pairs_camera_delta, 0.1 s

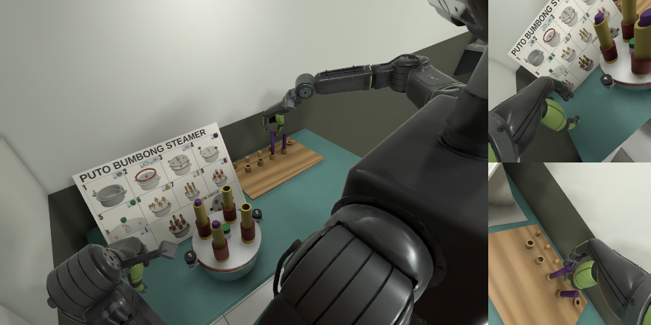R 113 -116 964, 5 79 62, -89 -25 38, 9, tips 14 35 124, 23 58 125, 6 59 125, -10 41 58, -22 41 53. L -216 239 521, 5 78 62, 35 57 -75, 41, tips 15 -19 124, 23 -75 125, 6 -75 125, -10 -40 66, -22 -39 60. Base. Camera 1470, -6 -78 -62

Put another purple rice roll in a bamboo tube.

R: position x=-1 y=-13 z=-14 rotation rx=-0.1 ry=+0.0 rz=+0.0 grip=-9 thumb thumb_x=+0 thumb_y=+3 thumb_z=-1 index index_x=+0 index_y=-1 index_z=+0 middle middle_x=+0 middle_y=-2 middle_z=-1 ring ring_x=+0 ring_y=+0 ring_z=+1 little little_x=+0 little_y=+0 little_z=+0 | L: grip=+1 thumb thumb_x=+0 thumb_y=+0 thumb_z=+0 index index_x=+0 index_y=+1 index_z=+0 middle middle_x=+0 middle_y=+0 middle_z=+0 ring ring_x=+0 ring_y=+0 ring_z=+0 little little_x=+0 little_y=+1 little_z=+0 | base forward=+0 left=+0 turn_left=+0.0
